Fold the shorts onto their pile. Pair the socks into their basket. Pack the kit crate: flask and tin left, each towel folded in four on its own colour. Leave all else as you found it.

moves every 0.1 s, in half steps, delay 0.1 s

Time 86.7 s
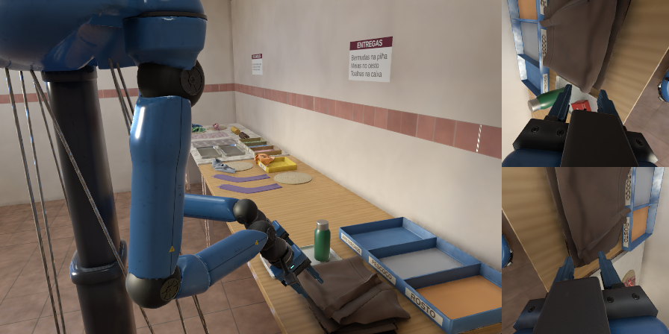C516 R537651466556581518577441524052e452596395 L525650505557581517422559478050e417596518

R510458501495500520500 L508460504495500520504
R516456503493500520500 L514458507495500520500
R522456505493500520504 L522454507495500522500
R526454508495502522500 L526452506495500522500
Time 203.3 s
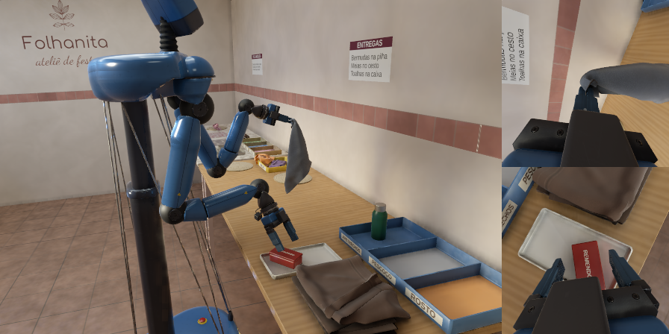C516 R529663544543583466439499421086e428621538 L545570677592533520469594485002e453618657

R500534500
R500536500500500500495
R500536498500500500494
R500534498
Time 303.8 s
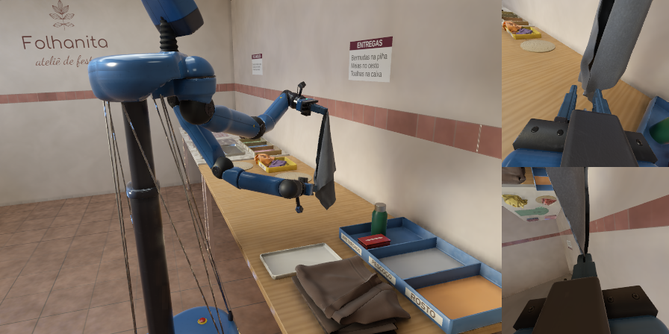C516 R579555640566522429573500568002e499565619 L562637626551528581584501447032e464609621

hold
L502504506
L503508514
L505508520
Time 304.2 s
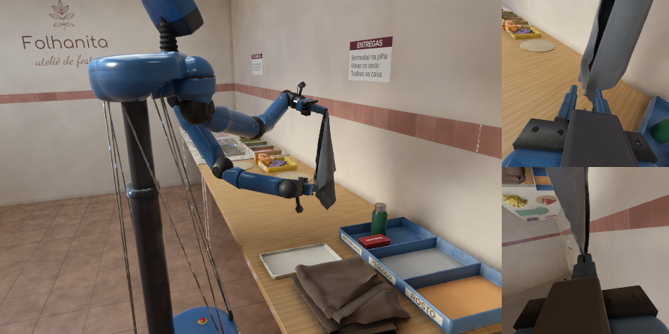C516 R579555640566522428573500568002e499565619 L563637627551528581584501446032e464609622

L507508522
L507508520
L505506516
L505504512
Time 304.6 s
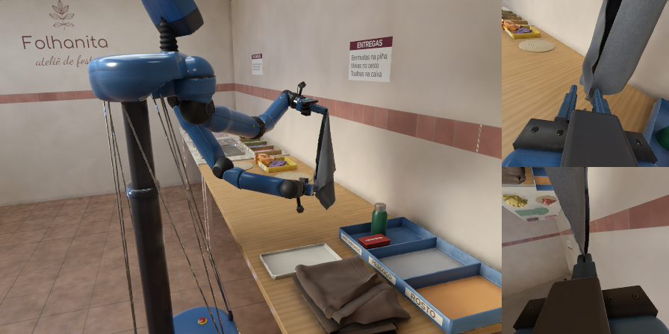C516 R579555640566522428573500568002e499565619 L564639632551528581584501446032e464609624

L507502512
L507502510
L507502510
L507502510
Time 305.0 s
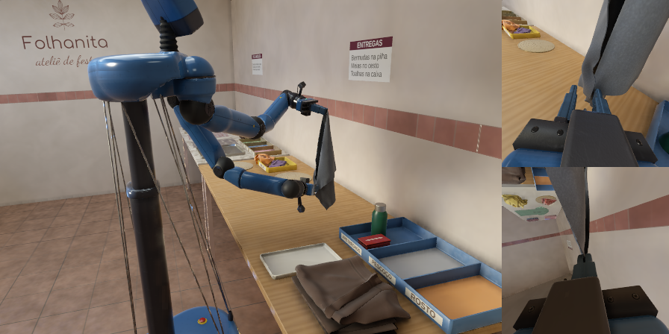C516 R579555640566522428573500568002e499565619 L566640634551528581584501446032e465609625

L505502510
L505500510
L505500508
L506500504
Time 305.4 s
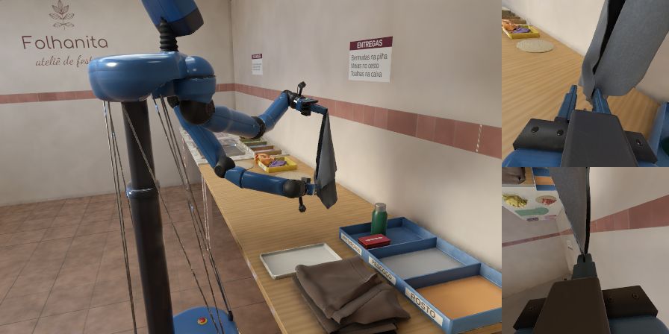C516 R579555640566522428573500568002e499565619 L567641637551528581584501446032e466609625

L504500502
hold
L500500500
hold
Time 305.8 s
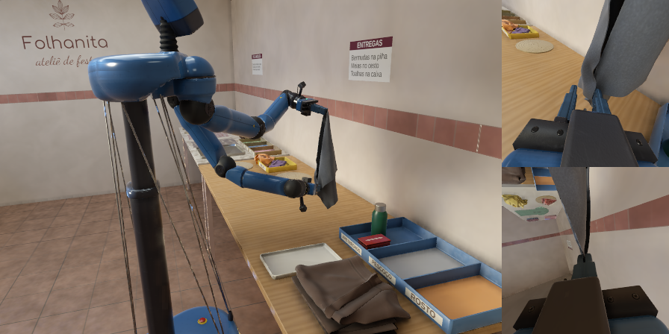C516 R579555640566522428573500568002e499565619 L568641638551528581584501446032e467609626

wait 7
L500500502
L500500506
L499500508
L502498506500500500495
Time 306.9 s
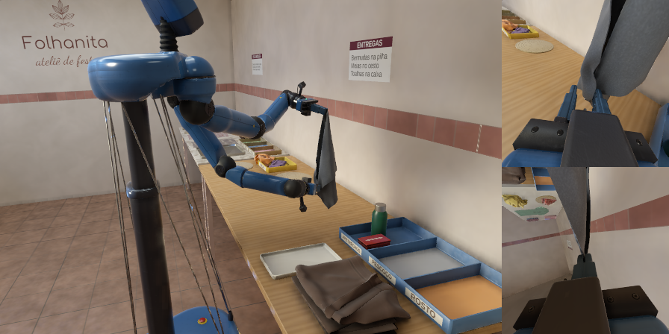C516 R579555640566522428573500568002e499565619 L568641638551528581584501446032e466609626

L504498502
L504498500500500500490
L504500498
L506500498500500500484
